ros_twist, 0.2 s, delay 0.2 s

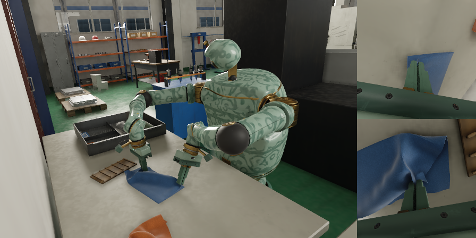R 527 -129 33, -9 -1 -100, 11 -99 0, 2. L 445 46 28, 47 5 -88, 88 10 47, 2. Base. Camera 849 753 570, -48 -82 -32, -85 52 -7

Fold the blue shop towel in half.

right_twist: {linear: {x: -0.002, y: 0.001, z: -0.006}, angular: {x: 0.00, y: 0.00, z: 0.00}}
right_gripper: {position: 0.000}
left_twist: {linear: {x: -0.009, y: -0.001, z: -0.009}, angular: {x: 0.00, y: 0.00, z: 0.00}}
left_gripper: {position: 0.000}
cmd_vel: {linear: {x: 0.000, y: 0.000}, angular: {z: 0.00}}
